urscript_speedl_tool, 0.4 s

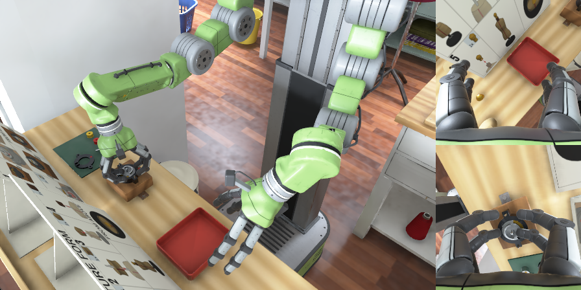R -223 725 654, 20 97 -12, -89 13 -43, 25, tips 18 -21 131, 18 20 131, -18 20 130, -18 -21 131. L 20 615 403, -58 81 -8, 6 13 99, 126, tips 18 74 147, 18 -74 147, -18 -74 147, -18 74 147. Base. Camera 781, 1 68 73, 100 -1 0

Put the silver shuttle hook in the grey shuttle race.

speedl(in_tool([-0.007, 0.002, -0.056, -0.03, -0.05, -0.07]), a=5) # right
rq_move(147) # right
set_thumb([0.000, -0.034, 0.009]) # right
set_index([0.000, 0.037, 0.010]) # right
set_middle([0.000, 0.037, 0.009]) # right
set_ring([0.000, -0.036, 0.009]) # right
speedl(in_tool([0.000, 0.000, 0.000, 0.00, 0.00, 0.00]), a=5) # left
rq_move(0) # left
set_thumb([0.000, 0.000, 0.000]) # left
set_index([0.000, 0.000, 0.000]) # left
set_middle([0.000, 0.000, 0.000]) # left
set_ring([0.000, 0.000, 0.000]) # left
set_base([0.000, 0.000, 0.000])
